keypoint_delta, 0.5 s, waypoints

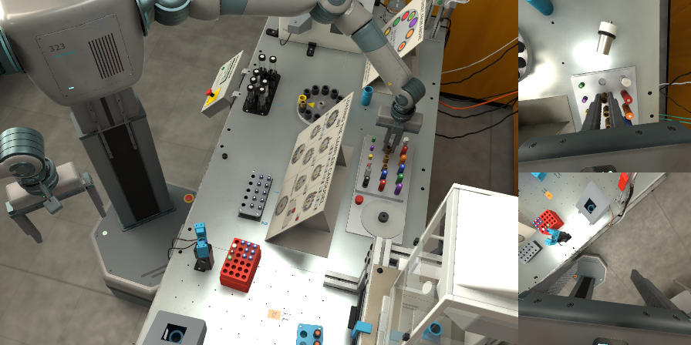R -411 949 504, 0 100 0, -90 0 -44, 128. L 417 1302 967, -1 100 0, 96 1 -27, 15. Base. Camera 2254, 0 83 56, 100 0 0

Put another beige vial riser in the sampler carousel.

R500500500501500500501500500 L493413510488500504517501497 B500500500
